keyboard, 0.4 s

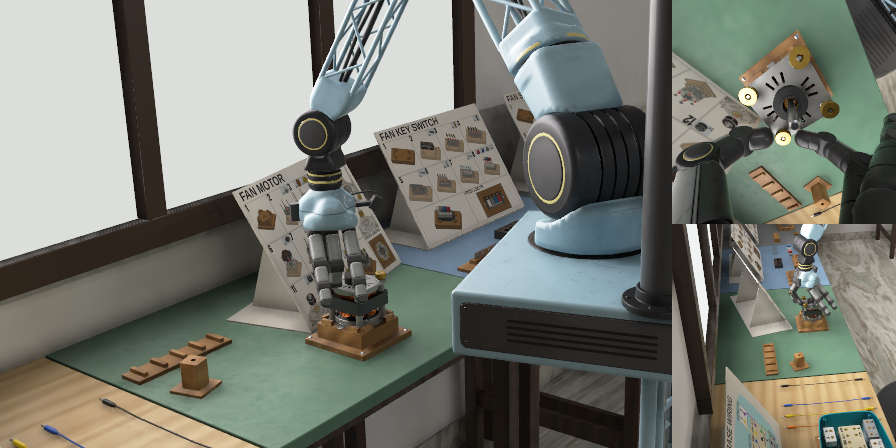R -43 606 1679, 0 100 0, 19 0 -98, 25, tips 0 -25 158, 30 125 157, 0 23 160, -30 124 157. Base. Camera 1524, -2 29 96, 100 6 0

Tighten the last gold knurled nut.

> f1 q16 x1 B 0 0 -0.1
